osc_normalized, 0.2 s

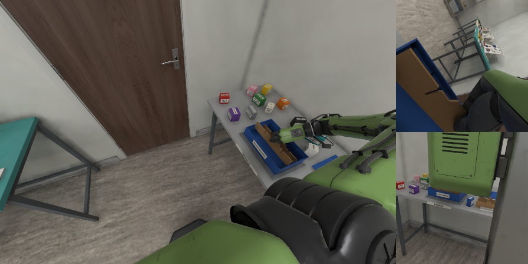R 327 -547 99, 51 4 -86, 12 99 12, 0, tips 15 41 124, 17 53 126, 7 45 63, -10 43 56. Base. Head -25 52. Camera 118 -32 687, 56 -26 -79, -42 -91 0

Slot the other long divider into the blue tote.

[-0.001, 0.000, -0.040, 0.000, 0.000, 0.000, 0.99, 0.000, 0.000, 0.000, 0.000, 0.000, 0.000, 0.000, 0.000, 0.000, 0.000, 0.000, 0.000, 0.000, 0.000, 0.000, 0.000, 0.000]
